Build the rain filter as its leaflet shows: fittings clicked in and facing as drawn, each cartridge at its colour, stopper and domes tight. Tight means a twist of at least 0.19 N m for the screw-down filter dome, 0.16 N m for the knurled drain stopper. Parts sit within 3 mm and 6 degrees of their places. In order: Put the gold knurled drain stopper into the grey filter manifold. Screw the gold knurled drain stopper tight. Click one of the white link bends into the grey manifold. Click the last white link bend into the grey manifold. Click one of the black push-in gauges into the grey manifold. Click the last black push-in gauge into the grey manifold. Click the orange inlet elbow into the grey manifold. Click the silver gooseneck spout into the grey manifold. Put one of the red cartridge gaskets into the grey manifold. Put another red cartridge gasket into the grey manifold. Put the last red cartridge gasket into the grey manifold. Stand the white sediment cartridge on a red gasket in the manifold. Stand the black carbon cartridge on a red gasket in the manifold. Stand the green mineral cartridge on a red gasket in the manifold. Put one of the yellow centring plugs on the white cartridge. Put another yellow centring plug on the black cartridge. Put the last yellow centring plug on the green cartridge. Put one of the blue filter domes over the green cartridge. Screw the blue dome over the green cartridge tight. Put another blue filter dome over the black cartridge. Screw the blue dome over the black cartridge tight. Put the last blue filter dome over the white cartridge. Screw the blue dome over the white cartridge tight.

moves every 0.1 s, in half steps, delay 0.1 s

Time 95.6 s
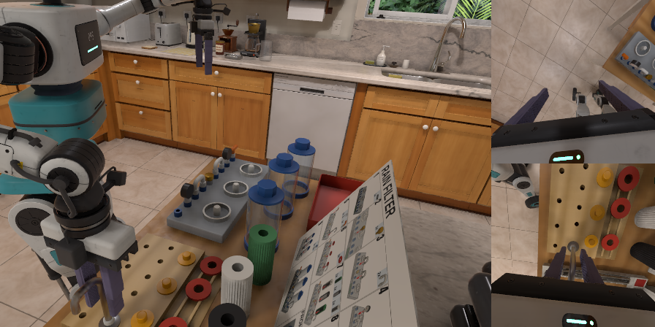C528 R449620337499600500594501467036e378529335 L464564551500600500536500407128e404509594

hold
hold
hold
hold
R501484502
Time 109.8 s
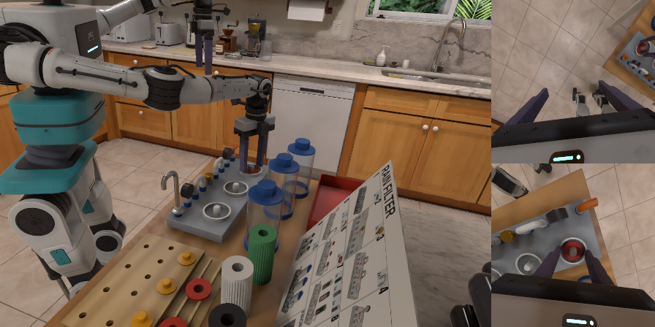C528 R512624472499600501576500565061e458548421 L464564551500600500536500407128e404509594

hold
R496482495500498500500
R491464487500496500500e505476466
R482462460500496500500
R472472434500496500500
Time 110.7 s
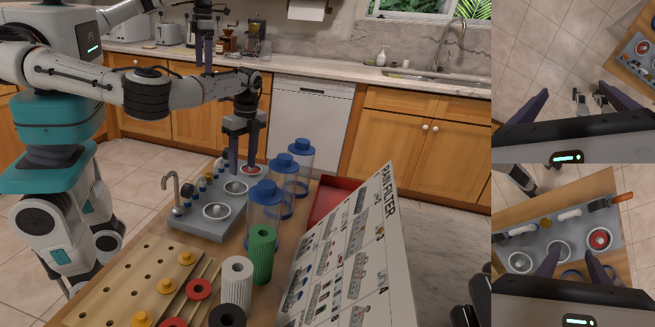C528 R504615451500600501573499569061e457544395 L464564551500600500536500407128e404509594

R469504397500496503500
R470506396e458490412
R473508396498498501500
R476508396498496501500
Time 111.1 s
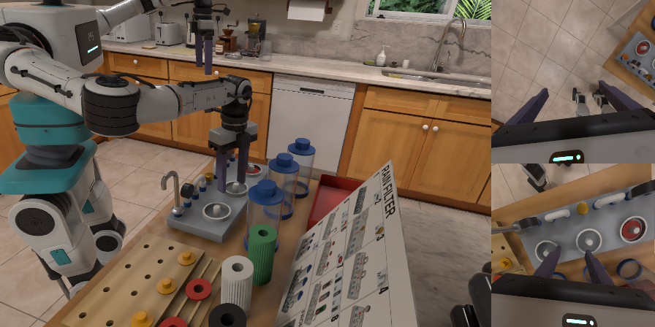C528 R497617428500600501571500570061e449544374 L464564551500600500536500407128e403509594

R478508395
R478508395500498500500
R479510396500498500500
R482510397498498501500
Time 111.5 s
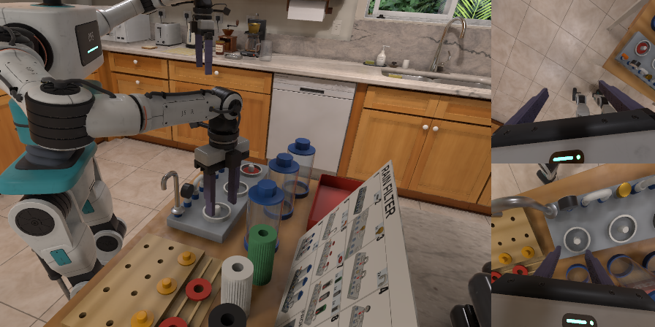C528 R492618406500600501569499572061e437543358 L464564551500600500536500407128e404509594

R483510395498498501500
R483510395500498500500
R483510395500496500500
R483512395e454486471
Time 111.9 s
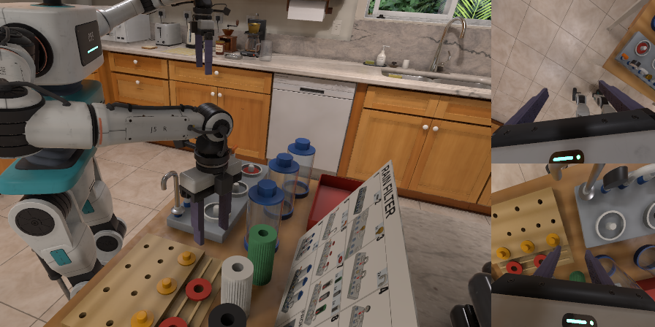C528 R488620383500600501568500573061e424542348 L464564551500600500536500407128e403509594

R489510399500498500500e462484477
R490510406500496500500
R492512427497496500500
R495514454497496500500
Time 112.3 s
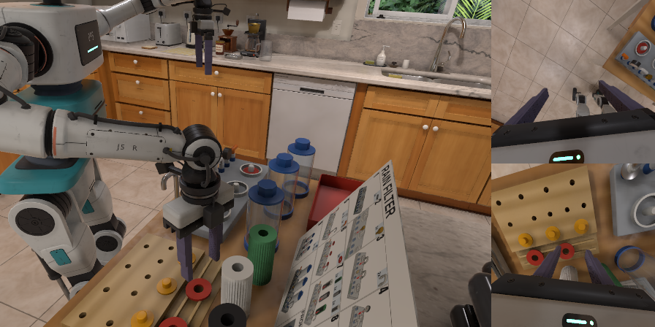C528 R485623361499600501566500575061e415539343 L464564551500600500536500407128e403509594

R499508480
hold
R500500500
hold
R500502500
R501516502
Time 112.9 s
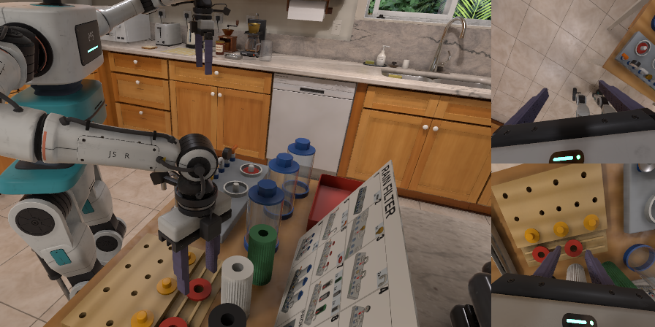C528 R485624357500600500565500576061e414539342 L464564551500600500536500407128e404509594

R501528502
R500532500
R500530500
R500518500
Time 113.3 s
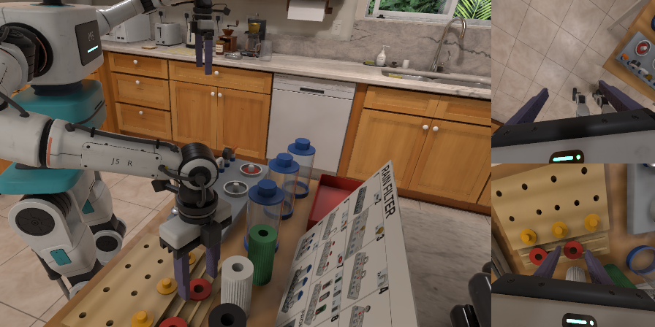C528 R485630357499600500565500576061e415541343 L464564551500600500536500407128e404509594

R500506500
hold
hold
R500500500500500500460
R500500500500500500460
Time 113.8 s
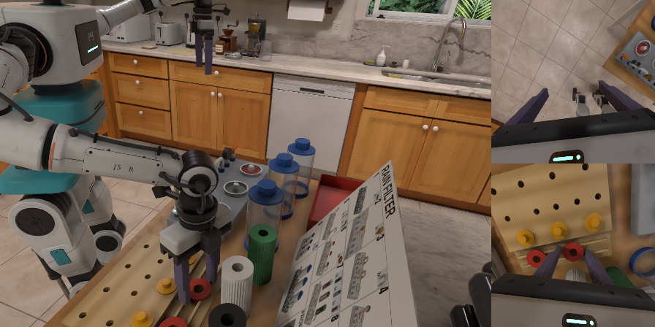C528 R485632358500600500565500576061e415541343 L464564551500600500536500407128e404509594

R500500500500500500460
R500500500500500500460
R500500500500500500490
R500498500500500500490
R500498500500500500490
hold
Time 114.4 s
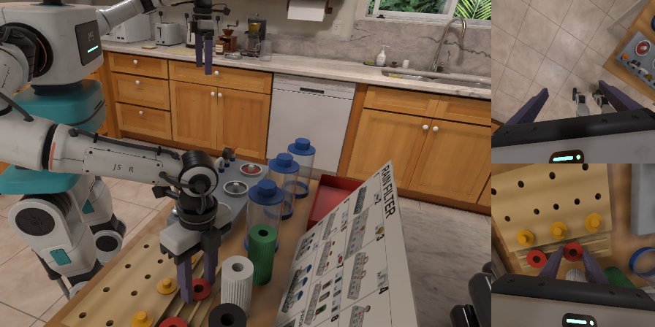C528 R485632358499600500565500576049e415541343 L464564551500600500536500407128e404509594

hold
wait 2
R501478504
R502456511
R505448530
